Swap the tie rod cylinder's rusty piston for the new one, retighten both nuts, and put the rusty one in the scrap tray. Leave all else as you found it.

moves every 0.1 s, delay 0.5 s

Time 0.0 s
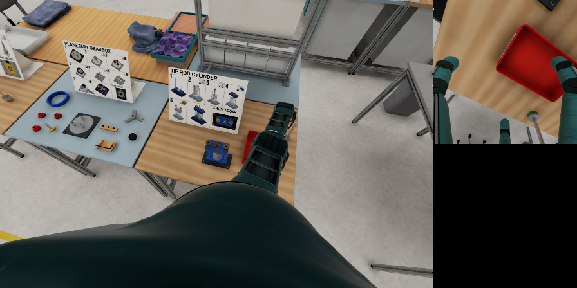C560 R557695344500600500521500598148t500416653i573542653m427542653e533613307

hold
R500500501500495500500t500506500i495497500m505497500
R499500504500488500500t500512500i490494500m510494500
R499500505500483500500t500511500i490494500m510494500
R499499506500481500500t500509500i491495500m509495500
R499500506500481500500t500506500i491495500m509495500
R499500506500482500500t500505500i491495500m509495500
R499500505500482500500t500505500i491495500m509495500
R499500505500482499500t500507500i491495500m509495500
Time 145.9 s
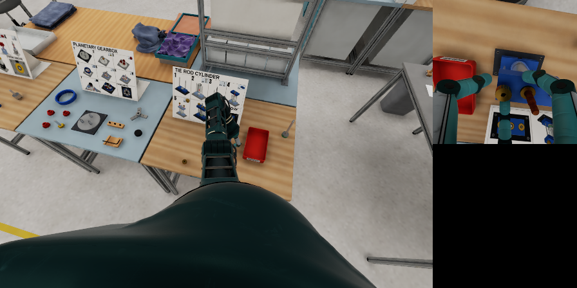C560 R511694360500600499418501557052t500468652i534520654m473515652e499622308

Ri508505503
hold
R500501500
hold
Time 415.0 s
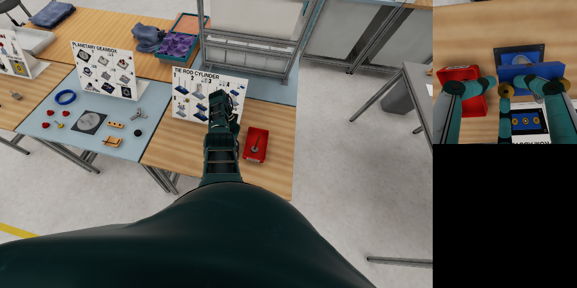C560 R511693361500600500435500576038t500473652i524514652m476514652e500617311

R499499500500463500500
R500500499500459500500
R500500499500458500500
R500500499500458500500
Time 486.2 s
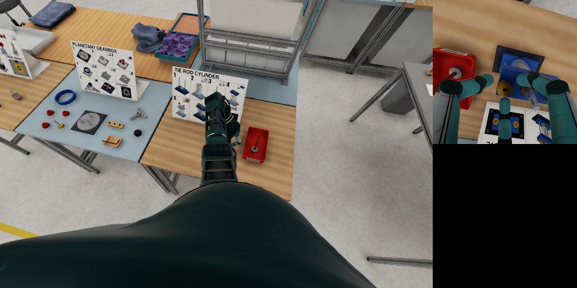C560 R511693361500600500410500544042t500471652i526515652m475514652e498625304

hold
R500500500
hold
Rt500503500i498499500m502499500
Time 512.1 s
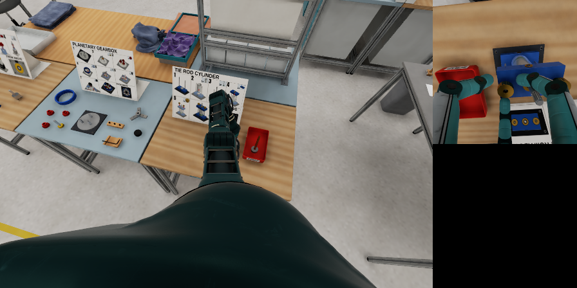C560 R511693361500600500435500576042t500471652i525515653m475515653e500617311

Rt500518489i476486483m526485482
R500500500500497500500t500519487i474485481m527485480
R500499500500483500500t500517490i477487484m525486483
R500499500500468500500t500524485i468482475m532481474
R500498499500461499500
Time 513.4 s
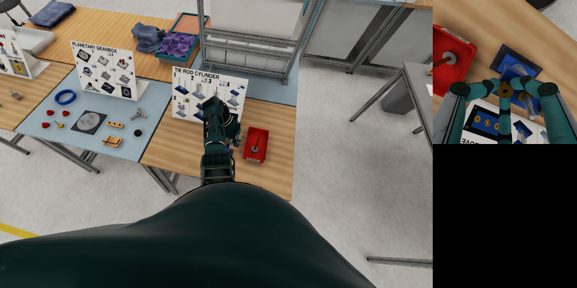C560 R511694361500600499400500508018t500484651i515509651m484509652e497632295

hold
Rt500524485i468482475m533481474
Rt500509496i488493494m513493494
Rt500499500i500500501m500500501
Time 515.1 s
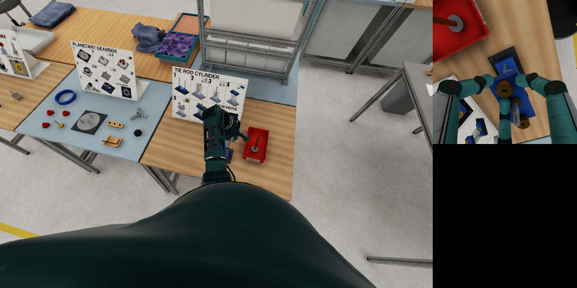C560 R511693361500600500406500465041t500471652i524514652m474515652e498637289

R500500500500542500500
R500499500499543500500
R501499500499541500500
R501501500500532500500
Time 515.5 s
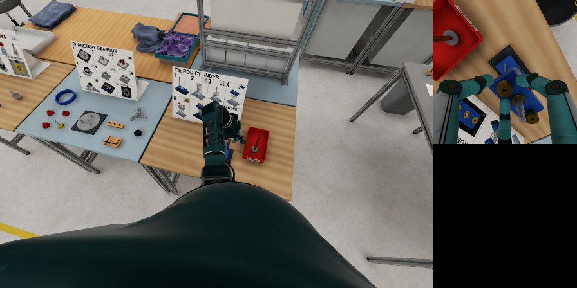C560 R511693361500600500400500502042t500471652i525514652m474515652e497632296

R500503500500522500500
R500502500500511500500
R500500501500503500500
R500500500
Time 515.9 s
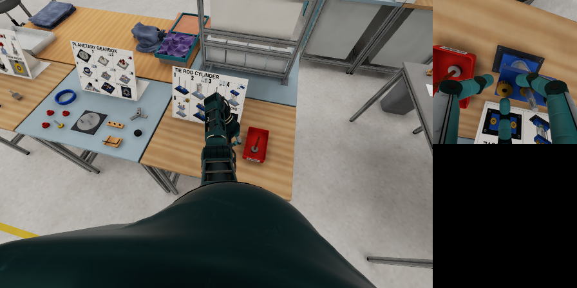C560 R511693361500600500416500555042t500471652i525514652m474515652e498625304

hold
Rt500502500i498499500m502499500
Rt500508500i493496500m506496500
Rt500511500i490494500m510495500
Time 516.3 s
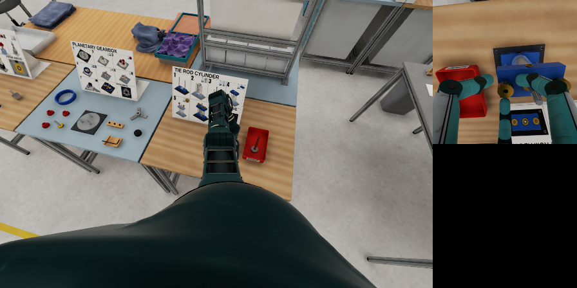C560 R511694361500600500435500576042t500471652i525514652m474515652e500617311

Rt500511500i490494500m510494500
Rt500502499i496498498m504498499
Rt500508495i487492492m512493493
Rt500516491i477487485m522487486
Rt500520489i473485482m526485482
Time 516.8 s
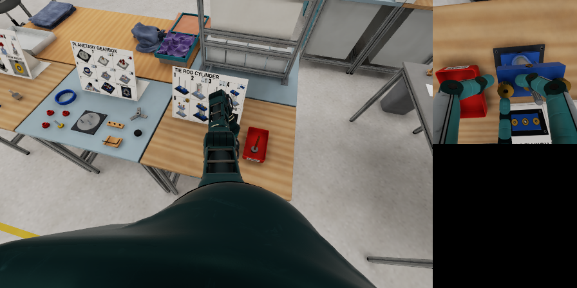C560 R511693361500600500435500576037t500473652i523513652m476514652e500617311

R500499500500498500500i474485482m526485482
R500499500500483500500t500519490i474485482m527485482
R500499500500468500500t500519489i473484481m527484481
R500498500500461500500t500521488i472484479m528484480
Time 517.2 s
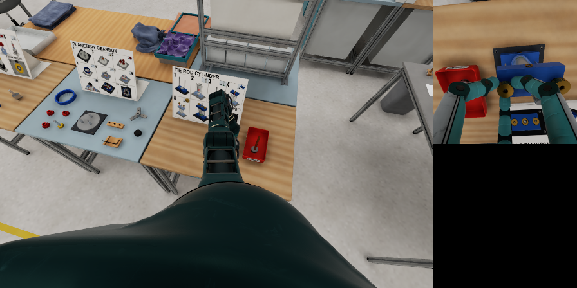C560 R511694361500600500435500576021t500482651i516509652m483510652e500617311

R500499500500459500500i471484479
R500499500501459500500
R500499500501459500500
R500499500500459500500
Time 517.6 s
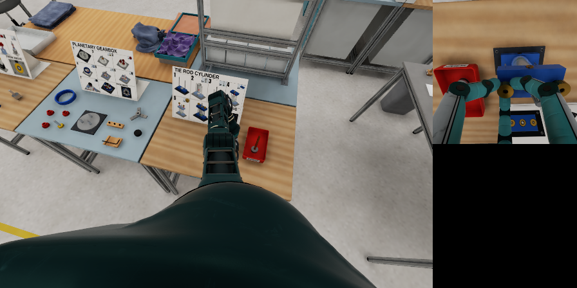C560 R511694361500600500423500563019t500483651i515509651m484509651e498622307

R500498499500462499500
R500498499501476499500
hold
hold
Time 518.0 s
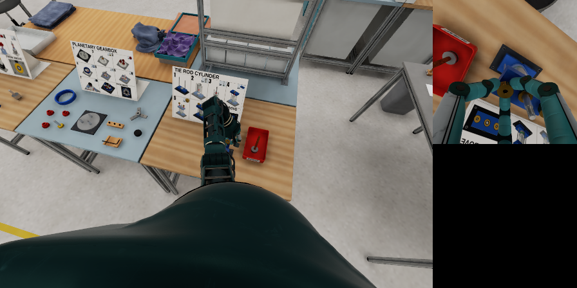C560 R511694361500600500400500508019t500483650i515509651m484509651e497632295

hold
hold
hold
R500497499
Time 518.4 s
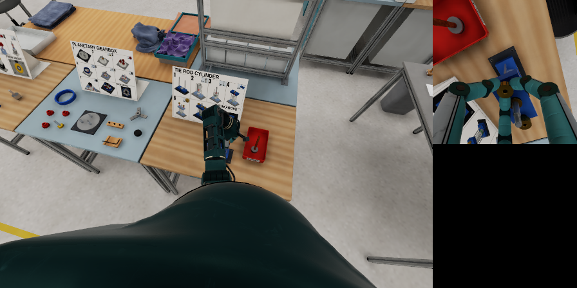C560 R511694361501600500406501465019t500483651i515509651m484509651e498637289

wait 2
Rt500511495i485491492m515491492
Rt500499500i499500500m501500500
Ri501500500m499500500
Rt500499500i501501500m499501500
Rt500499499i501501499m499501499
Rt500498499i502501499m499501499
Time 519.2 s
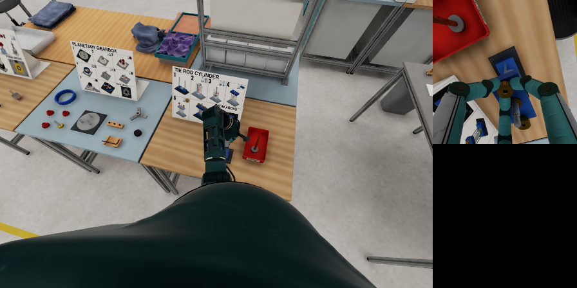C560 R511694361501600500407501464020t500483651i515509651m484510651e498637288

Rt500492500i507504500m494503500
Rt500492502i507504501m494504501
Rm495503501
Rt500497501i503502501
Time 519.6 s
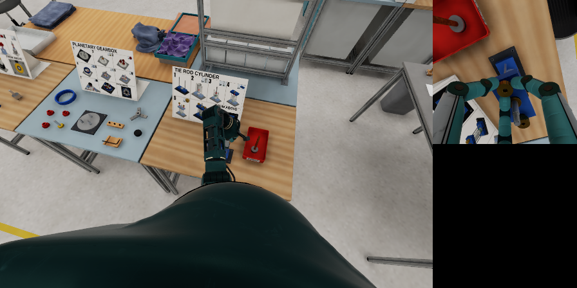C560 R512693361501600500407501464025t500480651i517510652m481511652e498637289

R500498499500501501500
R500495500500505501500t500499500
R500490500500505500500
R500484500
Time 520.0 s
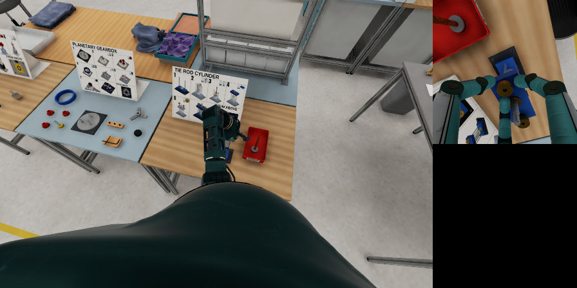C560 R512693361501600500407501464038t500473652i523513652m476514652e498637289

R500480500499499500500
R499479500499497500500
R496480501500494500500
R490483503500488500500
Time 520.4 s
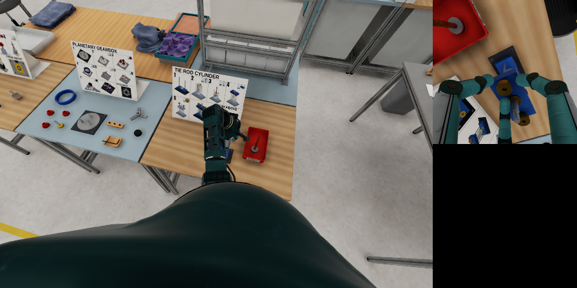C560 R511691361500600500405500469041t500471652i525514653m475514652e498636289

R485488504500483500500
R484495504500482500500
R485499504500482500500
R484500504500483500500
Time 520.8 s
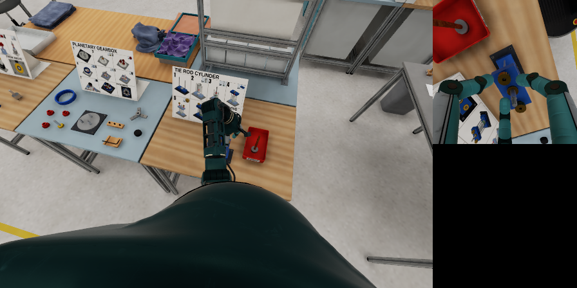C560 R511682361500600500407500464041t500471652i525514653m475514652e498636290

R484501504500483500500
R485501504500483500500
R485500504500483501500
R485499504500483501500
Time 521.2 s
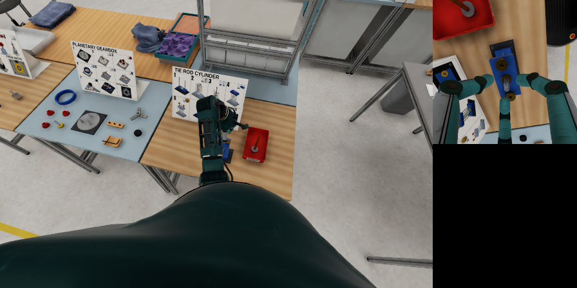C560 R505679363500600500417500444041t500471652i525514653m475514652e496637289

R485503504501482500500
R484510504501482500500
R488515503500483500500
R495517502500484501500
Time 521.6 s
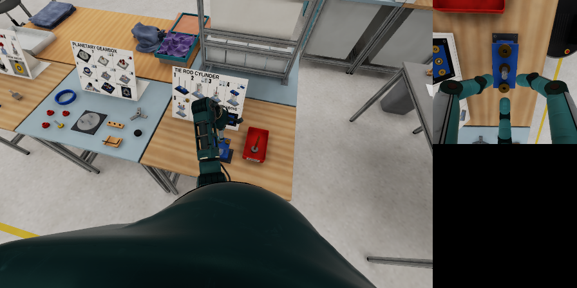C560 R497679365500600500437500423041t500471652i525514653m475514652e495637288

R499519500500485501500
R500519500500485500500
R501516500501488500500
R501510500501493501500
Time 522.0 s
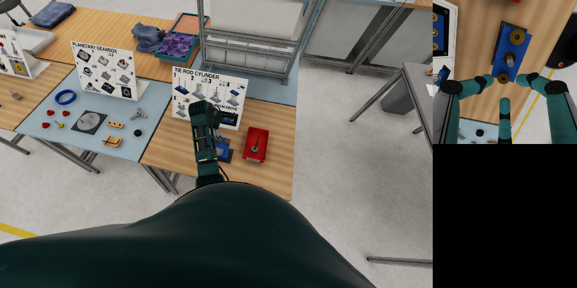C560 R491683367501600500459500409041t500471652i525514653m475514652e494638286

R500507500500496501500
R499506500500497500500
R500504500
R500502499
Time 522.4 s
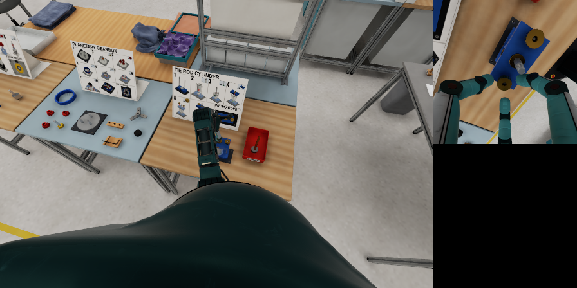C560 R491690367501600500480500402041t500471652i525514653m475514652e495639284

R500500499500500500500
hold
R500500500
Rt500505500i495497500m504498500
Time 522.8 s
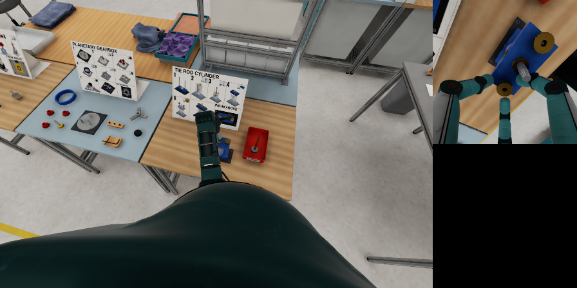C560 R491693367500600500484500401041t500471652i525514653m475514652e496640284

Rt500511500i490494500m509495500
Rt500512500i489494500m510494500
Rt500510500i494496500m510494500
Rt500508496i490494494m510495495
Rt500520487i474485480m525486482
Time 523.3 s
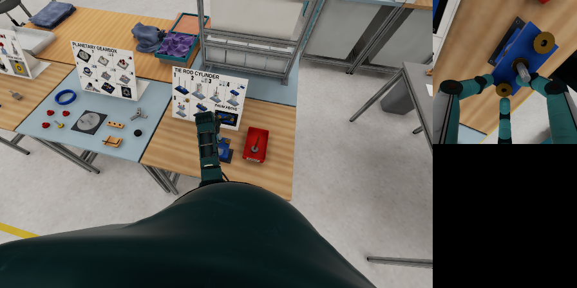C560 R491693367500600500485500401041t500471652i525514653m475514652e496640283

R500500499500506500500t500524484i470483476m529484477
R500499500500518500500t500523487i474485481m525485481
R500498501500526500500t500526485i472483479m529483478
R500498500500529500500t500524486i473484480m527484479
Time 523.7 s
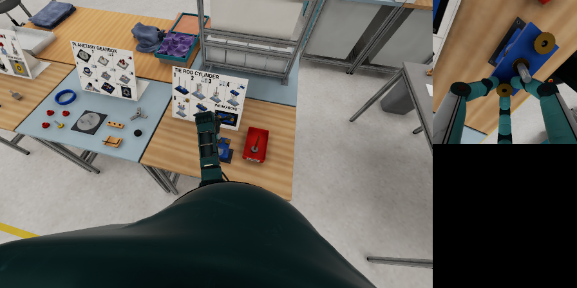C560 R491693367500600500484500401023t500481654i517510653m483510653e496640283

R500498500500530500500
R500498500500529500500
R500498500500529499500
R500498500500529499500
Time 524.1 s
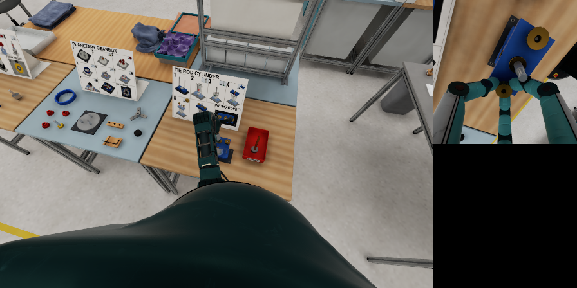C560 R491694366500600500463500407019t500481651i514508651m484509651e494639284

R500498500500529500500
R500498500500529500500
R500498500500523500500
R501498500500511500500
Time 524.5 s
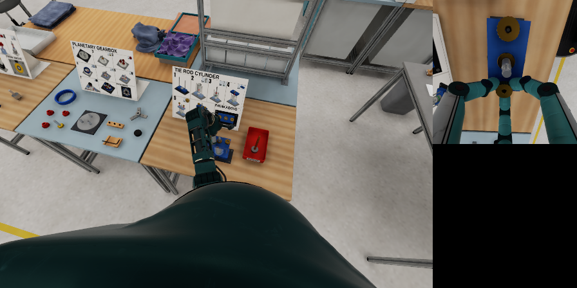C560 R491694366500600500426500432019t500481651i514508651m484509651e491636289

hold
hold
Rt500512494i485491491m515491491
Rt500500501i499500500m501500500
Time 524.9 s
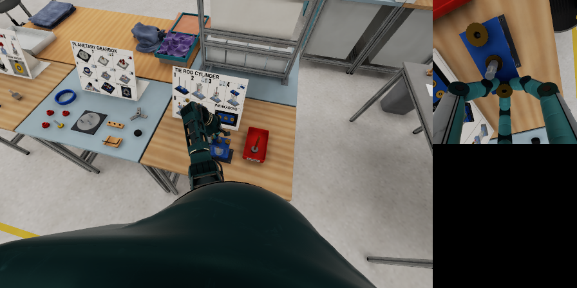C560 R491694366500600500407500464019t500482651i515508651m484509651e489632294

Rt500499500i501500500m499500500
R500498500t500498500i501500500m499501500
Rt500498499i501500499m499501499
Rt500498499i501501499m499501499
Rt500493500i507504500m494504500
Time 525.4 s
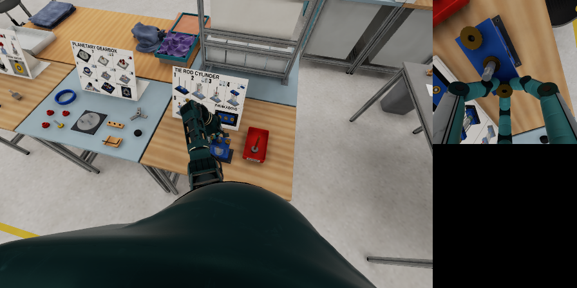C560 R491693366500600500405500469020t500481651i515509651m484509651e489630296

Rt500493501i508505501m494504501
Ri506504501
Rm497502501
R500499499500496500500t500499501
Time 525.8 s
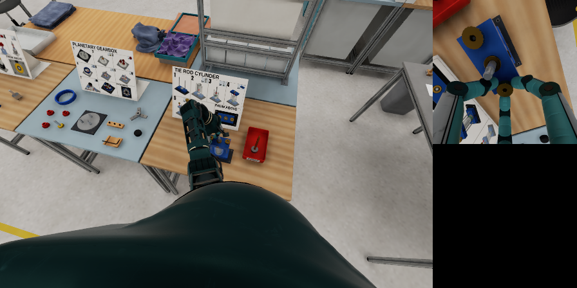C560 R491693367500600500405500469025t500479651i518510652m482511651e488630297

R501498499500489500500
R500498500500475500500t500499500
R500499500499459500500
R501500499500449500500
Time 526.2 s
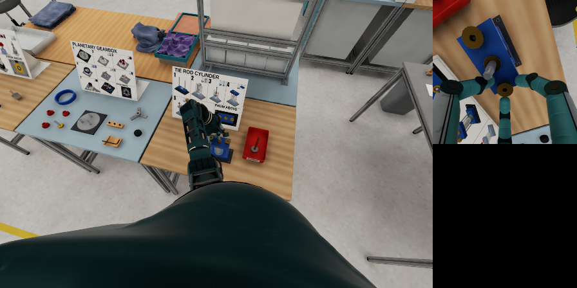C560 R491693367500600500405500469039t500472652i524514652m476514652e488630297

R501500499500446500500
R501500500501454500500
R501502501501468501500
R500503500501482501500
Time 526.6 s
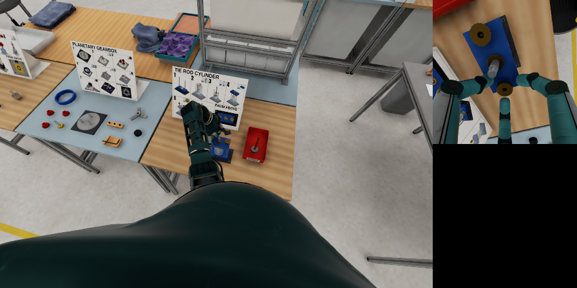C560 R491692367500600500417500444041t500471652i525514652m475514652e491635291

R500502500500493500500
hold
R500500500500500500500
hold
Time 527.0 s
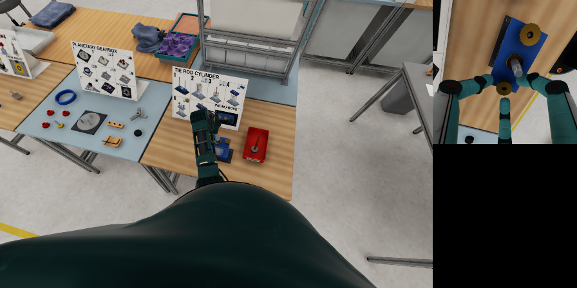C560 R491692367500600500474500403042t500471652i525514652m475514652e495639284

Rt500505500i496498500m504498500
Rt500511500i491495500m509495500
Rt500511500i490494500m510494500
Rt500511500i490494500m510494500
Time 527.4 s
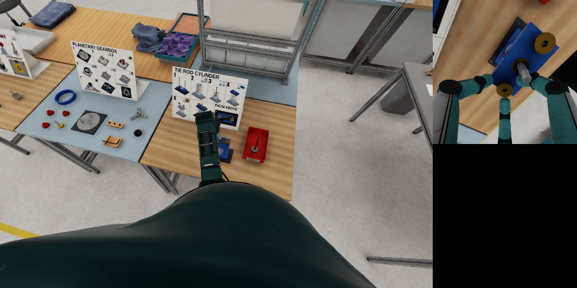C560 R491693367500600500485500401042t500471652i525514652m475514652e496640283

Rt500508497i489494495m511494495
Rt500521487i474485481m526485481
Rt500532477i462478465m538478464
Rt500530480i465480470m536479469
R500499500500506500500t500532478i463478466m538478465
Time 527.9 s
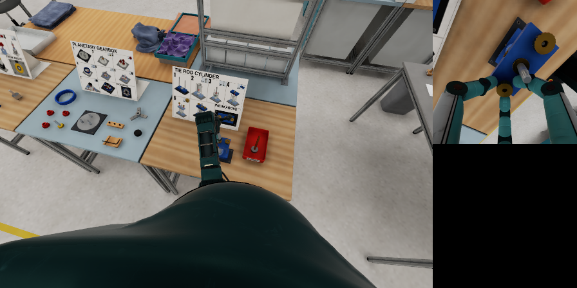C560 R491693367500600500485500401024t500480653i517510652m482510653e496640283

R500498499500518500500t500532477i462478464m538478464
R500498499500527500500
R500499499500529500500
R500498499500529500500
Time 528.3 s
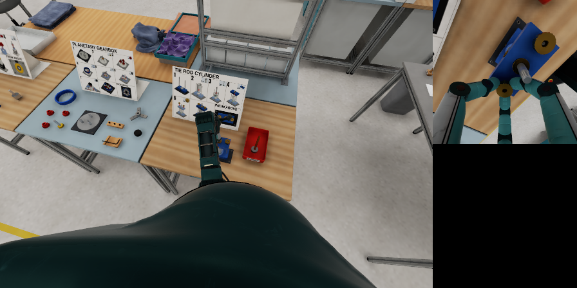C560 R491693367500600500485500401019t500482651i515509651m485509651e496640283

R500498499500529500500
R500498500500530500500
R500498499500529499500
R500498499500529499500
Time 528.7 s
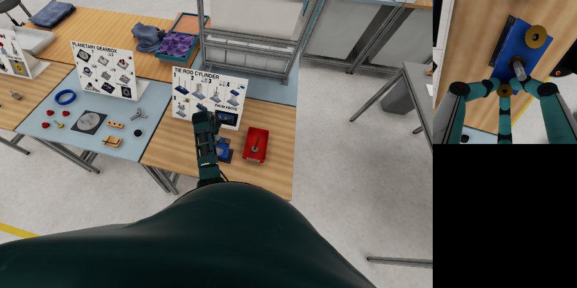C560 R491693366500600500457500410018t500483651i515509651m485509651e494638285

R500498500500529500500
R500498500500523500500
hold
hold
